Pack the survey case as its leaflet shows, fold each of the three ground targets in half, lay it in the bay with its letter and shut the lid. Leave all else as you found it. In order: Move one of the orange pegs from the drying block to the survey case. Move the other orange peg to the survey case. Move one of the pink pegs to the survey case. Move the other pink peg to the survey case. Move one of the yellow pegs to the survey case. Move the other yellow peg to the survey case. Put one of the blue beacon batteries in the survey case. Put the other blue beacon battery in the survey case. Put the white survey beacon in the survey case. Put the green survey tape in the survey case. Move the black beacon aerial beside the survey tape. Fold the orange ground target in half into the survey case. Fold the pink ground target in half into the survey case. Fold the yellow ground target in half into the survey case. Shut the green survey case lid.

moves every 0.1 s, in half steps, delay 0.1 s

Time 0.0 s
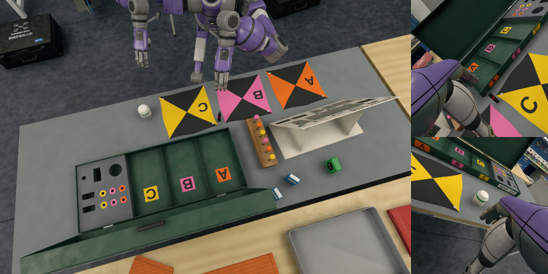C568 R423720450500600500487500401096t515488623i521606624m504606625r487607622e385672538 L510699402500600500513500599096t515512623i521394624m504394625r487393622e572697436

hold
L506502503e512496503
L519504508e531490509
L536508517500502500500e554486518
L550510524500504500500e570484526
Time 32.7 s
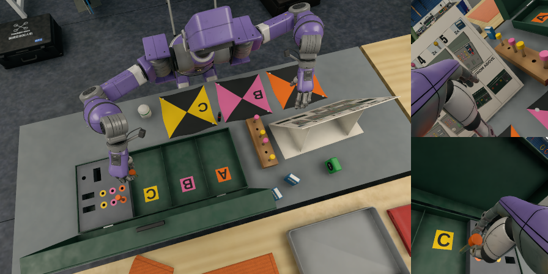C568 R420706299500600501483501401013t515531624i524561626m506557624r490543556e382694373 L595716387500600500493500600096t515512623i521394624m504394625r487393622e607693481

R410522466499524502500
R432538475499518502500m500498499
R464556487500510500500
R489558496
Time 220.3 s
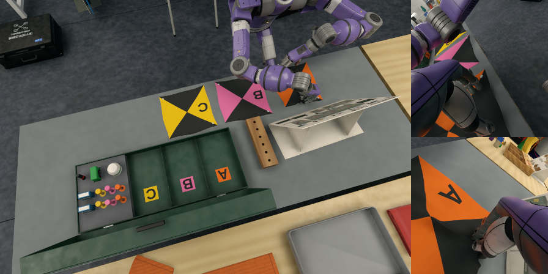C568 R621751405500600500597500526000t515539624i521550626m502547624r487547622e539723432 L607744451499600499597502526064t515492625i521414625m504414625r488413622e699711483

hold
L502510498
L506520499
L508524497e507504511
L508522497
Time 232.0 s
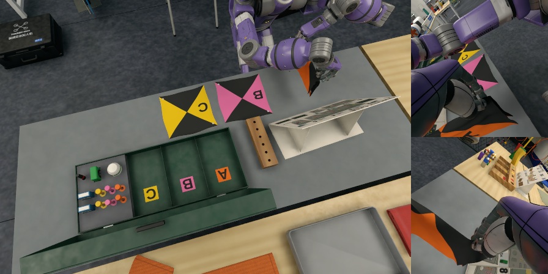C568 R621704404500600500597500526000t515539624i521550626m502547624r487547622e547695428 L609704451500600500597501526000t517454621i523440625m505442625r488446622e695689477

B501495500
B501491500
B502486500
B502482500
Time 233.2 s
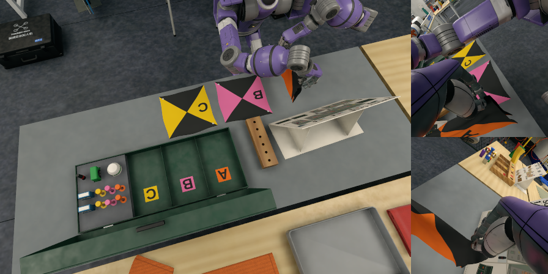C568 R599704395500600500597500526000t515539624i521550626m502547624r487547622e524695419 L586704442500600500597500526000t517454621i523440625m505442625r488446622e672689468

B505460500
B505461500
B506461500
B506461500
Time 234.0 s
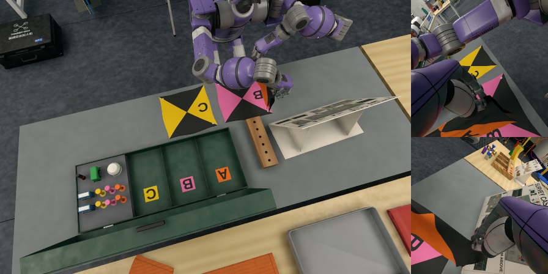C568 R567704383500600500597500526000t515539624i521550626m502547624r487547622e491695406 L554704429500600500597500526000t517454621i523440625m505442625r488446622e638689455

B504471501
B504475500
B503478500
B502482500
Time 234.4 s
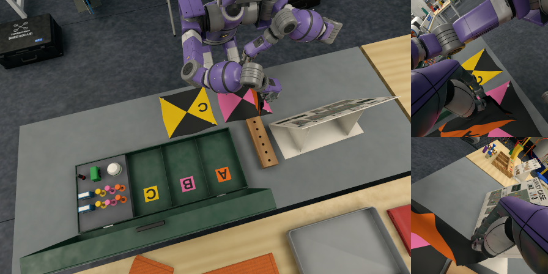C568 R557704379500600500597500526000t515539624i521550626m502547624r487547622e483695402 L544704425500600500597500526000t517454621i523440625m505442625r488446622e630689452

B502486500
B502490500
B501495500
B501498500
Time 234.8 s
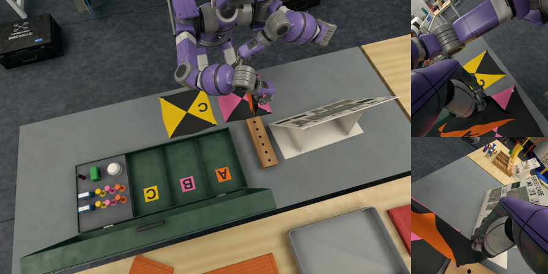C568 R551704376500600500597500526000t515539624i521550626m502547624r487547622e477695400 L538704423500600500597500526000t517454621i523440625m505442625r488446622e624689449

B503496500
B508491500
B513485500
B518480500
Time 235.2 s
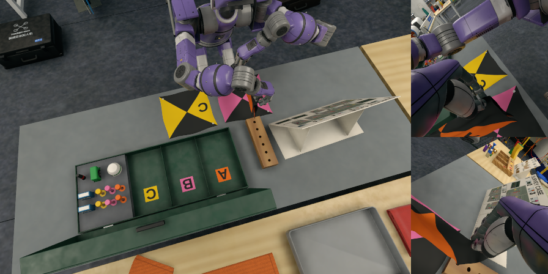C568 R550704375500600500597500526000t515539624i521550626m502547624r487547622e475695398 L537703422500600499597500526000t517454621i523440625m505442625r488447622e623689448

B522476500
B525473500
B528470500
B531466500
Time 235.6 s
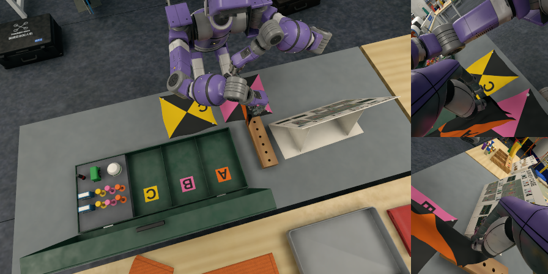C568 R541704362500600500597500526000t515539624i521550626m502547624r487547622e466695384 L529704409500600500597500526000t517454621i523440625m505442625r488447622e613689433

B533464500
B535463500
B536462500
B535462500
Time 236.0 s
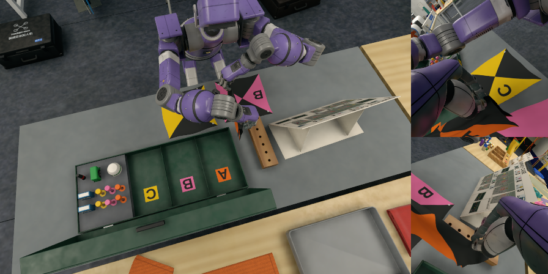C568 R531704347500600500597500526000t515539624i521550626m502547624r487547622e457695370 L519704394500600500597500526000t517454621i523440625m505442625r488447622e605689420

B534462500
B534463500
B532466500
B530468500
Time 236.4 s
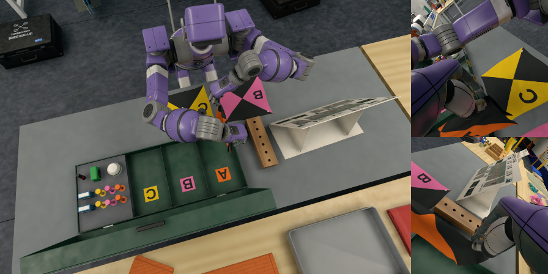C568 R518704327500600500597500526000t515539624i521550626m502547624r487547622e443695348 L505704373500600500597500526000t517454621i523440625m505442625r488447622e590689398

B527471500
B523475500
B520479500
B515483500
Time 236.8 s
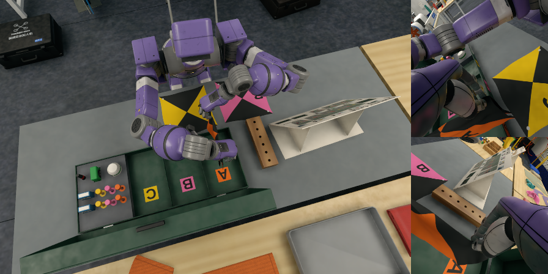C568 R509704313500600500597500526000t515539624i521550626m502547624r487547622e435695336 L497704360500600500597500526000t517454621i523440625m505442625r488446622e582689385

B511488500
B506494500
hold
hold
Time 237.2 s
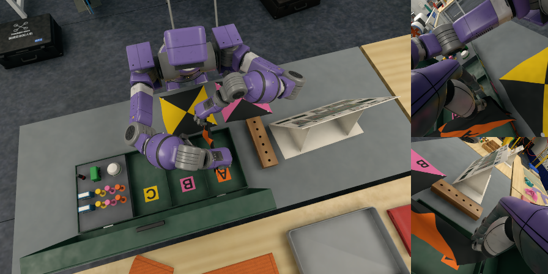C568 R506704308500600500597500526000t515539624i521550626m502547624r487547622e432695332 L494704355500600500597500526000t517454621i523440625m505442625r488446622e579689381

hold
hold
hold
hold
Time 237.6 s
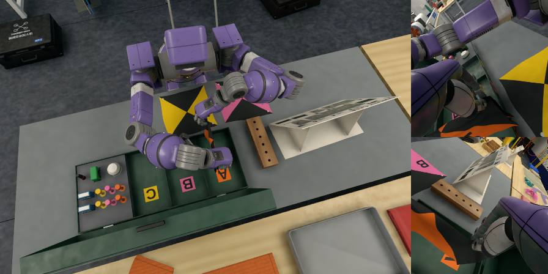C568 R506704309500600500597500526000t515539624i521550626m502547624r487547622e432695332 L494704355500600500597500526000t517454621i523440625m505442625r488447622e580689382

hold
hold
hold
hold
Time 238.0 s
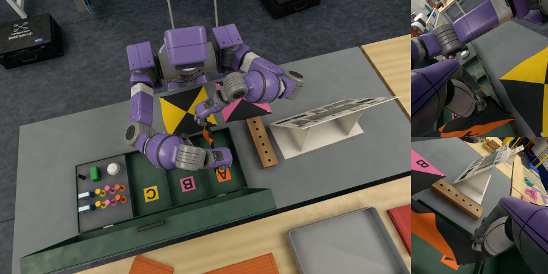C568 R506704308500600500597500526000t515539624i521550626m502547624r487547622e432695332 L494704355500600500597500526000t517454621i523440625m505442625r488447622e580689382

hold
hold
hold
hold
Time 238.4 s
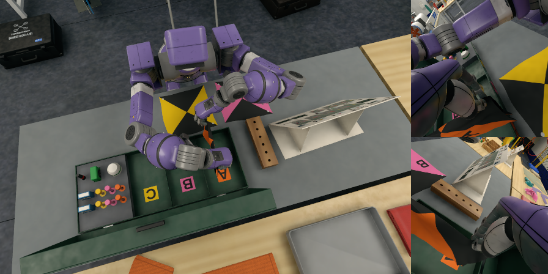C568 R506704308500600500597500526000t515539624i521550626m502547624r487547622e432695332 L494704355500600500597500526000t517454621i523440625m505442625r488447622e580689382

hold
hold
hold
hold
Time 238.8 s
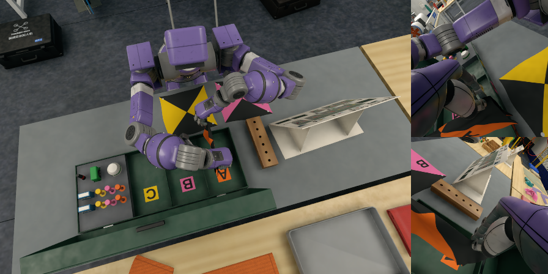C568 R506704308500600500597500526000t515539624i521550626m502547624r487547622e432695332 L494704355500600500597500526000t517454621i523440625m505442625r488447622e580689382

hold
hold
hold
hold
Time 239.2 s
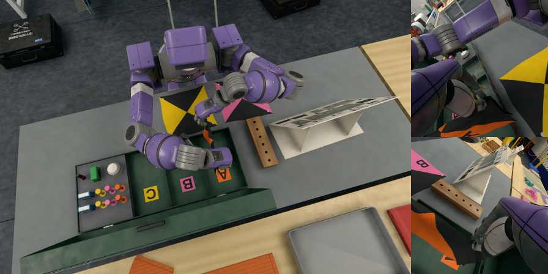C568 R506704308500600500597500526000t515539624i521550626m502547624r487547622e432695332 L494704355500600500597500526000t517454621i523440625m505442625r488446622e580689382

hold
hold
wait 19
R495502495 L497502496
R489504489500500498500 L491504489
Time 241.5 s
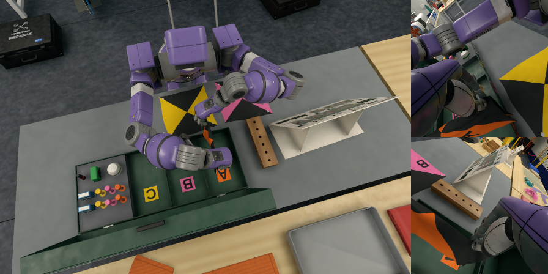C568 R506704308500600500597500526000t515539624i521550626m502547624r487547622e432695332 L494704355500600500597500526000t517454621i523440625m505442625r488447622e579689381

R483508480 L482508481500500498500
R479512473501500496500 L477512475
R474516466501500494500 L472514468501500496500
R469518462501500494500 L469516464
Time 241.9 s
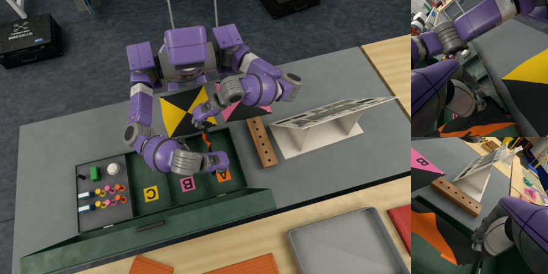C568 R503706304502600500597498526000t515539624i521550626m502546624r487547622e430697332 L490706351501600500597499526000t517454621i523440625m505442625r488446622e575689377

R465518461501502494500 L465518461501500496500
R467518463501502494500 L469522464501500496500
R476526467501500494500 L478526465501500494500
R488534470503500492500 L492534469501500494500
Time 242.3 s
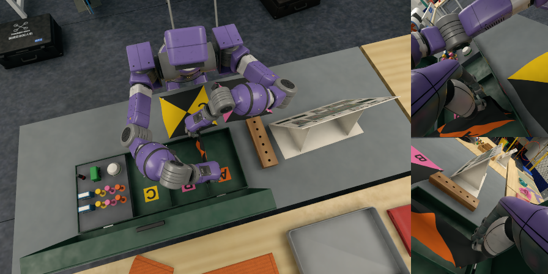C568 R497709297506600501597494525000t515539624i521550626m502546624r487547622e427698332 L484709344504600501597496526000t517454621i523440625m505442625r488446622e569689372

R508538483503500490500t504534483 L512538483501500494500
R529540496501500490500 L531538498501500496500
R539538507501500492500 L539534509501500496500e531514522
R541538511501500494500 L541536511501500496500e531512524
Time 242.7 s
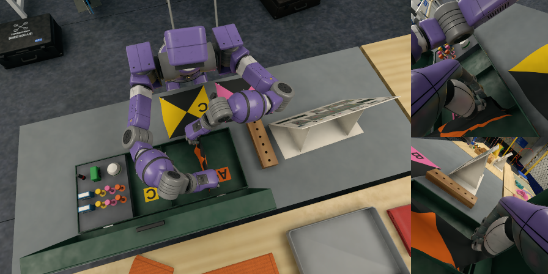C568 R498716293513599503596487525000t515539624i521550626m502547624r487547622e427703332 L486717340508600502596491526000t517454621i523440625m505442625r488446622e569693371

R539534511501500494500 L539536509501500494500
R539536511501500494500 L539536509
R537536511501500494500 L537534511503500496500
R537534513503500494500 L537534511503500496500
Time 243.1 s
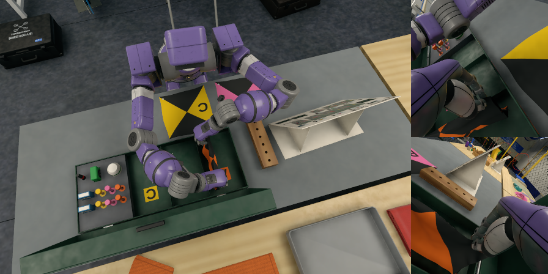C568 R508725296517598504595482525000t515539624i521550626m502547624r487547622e431711333 L496725342511599503596488526000t517454621i523440625m505442625r488446622e577697378

R537536513503500494500 L537536509
R537536511e512518504 L537538509501500496500
R537538509501500496500e513516506 L539538509
R537536509501500494500 L539536509501500496500
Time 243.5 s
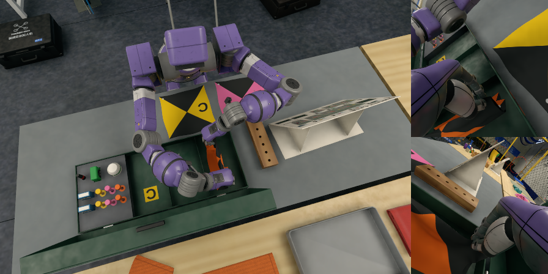C568 R516733298520598505595479525000t515539624i521550626m502547624r487547622e434715334 L503733345514599504596485525000t517454621i523440625m505442625r488446622e582702384

R539538509 L539536509
R537540511501500496500 L537536511502500498500
R531532508501500496500 L533530508502500498500
R527528508501500496500 L527526508501500496500
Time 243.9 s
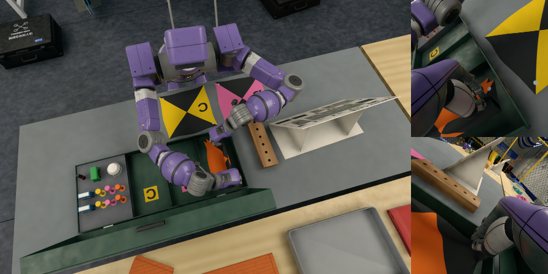C568 R523739300523597506594476525000t515539624i521550626m502547624r487547622e438718335 L511739346515599504595484525000t517454621i523440625m505442625r488446622e586704389

R522518505 L521520507
R514514502500502498500 L516514504
R508508501 L508506501
L502502500
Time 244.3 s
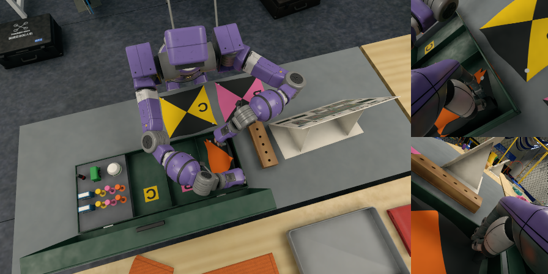C568 R527744301525597506593474524000t515539624i521550626m502547624r487547622e441721336 L516744348517598504595483525000t517454621i523440625m505442625r488446622e588706393

hold
hold
Rt504530485i497480490m502493496r500502500 Lt501479489i497518493m500509496r500499500
Rt502515493i499495497m502502498r500508501 Lt500493497i498509497m500503498r500495500
Rt500498499i499508500m501512501r500512501 Lt498510502i499500499m500496500r500491500
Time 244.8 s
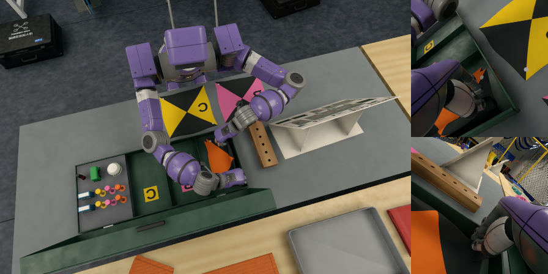C568 R528745301525597506593474524000t515539624i522550626m502547624r487548621e441721336 L516744348517598504595483525000t517454621i521440625m504443625r488446622e588706393

Rt499491501i499513500m502512501r500514500 Lt499516503i500496500m500494500r500491500
Rt500488501i500513499m501515501r500510500 Lt498518503i500495500m500494500r500494500
Rt500491501i500508500m500508500r500506499 Lt499510502
Rt500497500i500502500m500506501 Li500499500m500499500
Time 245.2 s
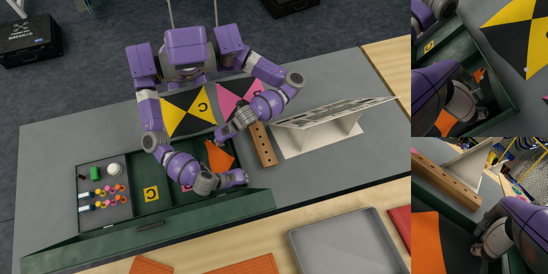C568 R527744301525597506593474524018t515530624i521565625m504561624r487563622e440721336 L516744348517598504595482525020t515471624i521436625m504436625r488436621e588706393

Rm500505501 Lt500499500
Rm500504501
Rm500504501
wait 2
R500492500m500504502 L498490500
